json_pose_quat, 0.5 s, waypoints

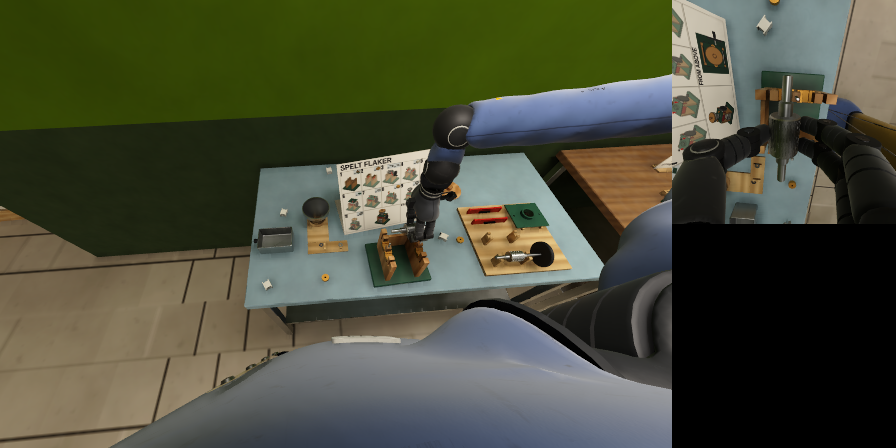R 492 -351 217, 0 -1 -100, -100 7 0, 32, tips 0 -28 176, 15 27 178, -15 27 178. Base. Camera 125 -23 898, 53 -11 -84, -20 -98 0
{"arm": {"position": [0.492, -0.351, 0.217], "rotation": [0.003, 0.680, -0.733, 0.006], "gripper": 0.032, "thumb": [0.000, -0.028, 0.176], "index": [0.015, 0.027, 0.178], "middle": [-0.015, 0.027, 0.178]}, "base": [0.000, 0.000, 0.000]}

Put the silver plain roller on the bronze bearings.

{"arm": {"position": [0.492, -0.337, 0.183], "rotation": [0.002, 0.680, -0.733, 0.004], "gripper": 0.018, "thumb": [0.000, -0.005, 0.167], "index": [0.015, 0.009, 0.172], "middle": [-0.015, 0.009, 0.172]}}
